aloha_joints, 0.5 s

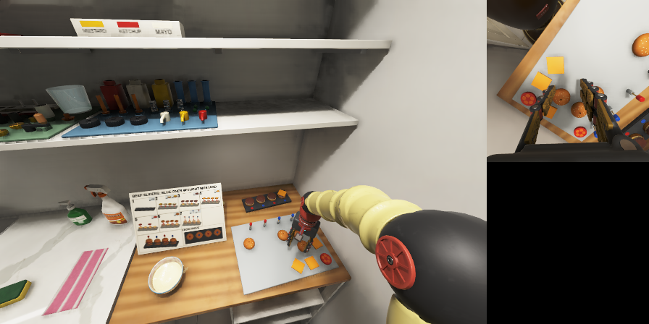R joints 10 -10 35 110 0 44 26, 442 -73 89, 1 0 -100, 60 80 1, 56. Torso joints 198. Base. Camera 63 188 807, 82 -3 -57, -4 -100 0
[0.181, -0.177, 0.615, 1.927, 0.007, 0.762, 0.459, 0.43, 0.198, 0.000, 0.000, 0.000]

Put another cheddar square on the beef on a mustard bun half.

[0.197, -0.260, 0.666, 2.060, 0.004, 0.673, 0.465, 0.43, 0.198, 0.000, 0.000, 0.000]
